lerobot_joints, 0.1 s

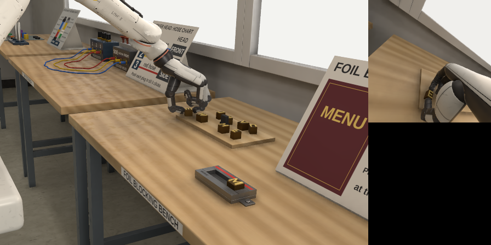R joints -22 35 85 -58 46 65, 766 191 18, 4 -2 -100, 91 -41 5, 12, tips 24 41 155, 25 87 157, 9 62 105, -14 57 93, -30 55 84. Torso joints 425. Camera 52 -937 393, 50 81 -29, 86 -52 3
{"j1.pos": -22.2, "j2.pos": 34.7, "j3.pos": 85.2, "j4.pos": -57.9, "j5.pos": 46.4, "j6.pos": 64.9, "grip.pos": 9, "thumb_x.pos": 24.2, "thumb_y.pos": 41.2, "thumb_z.pos": 154.5, "index_x.pos": 25.0, "index_y.pos": 87.2, "index_z.pos": 156.9, "middle_x.pos": 9.1, "middle_y.pos": 61.6, "middle_z.pos": 105.5, "ring_x.pos": -14.0, "ring_y.pos": 57.1, "ring_z.pos": 93.5, "little_x.pos": -30.4, "little_y.pos": 55.4, "little_z.pos": 84.3, "t1.pos": 425.2}

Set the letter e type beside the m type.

{"j1.pos": -22.2, "j2.pos": 34.6, "j3.pos": 85.3, "j4.pos": -58.0, "j5.pos": 46.4, "j6.pos": 65.0, "grip.pos": 0, "thumb_x.pos": 25.2, "thumb_y.pos": 47.2, "thumb_z.pos": 152.5, "index_x.pos": 26.0, "index_y.pos": 82.2, "index_z.pos": 153.9, "middle_x.pos": 9.1, "middle_y.pos": 60.6, "middle_z.pos": 100.5, "ring_x.pos": -14.0, "ring_y.pos": 57.1, "ring_z.pos": 89.5, "little_x.pos": -29.4, "little_y.pos": 56.4, "little_z.pos": 80.3, "t1.pos": 425.2}
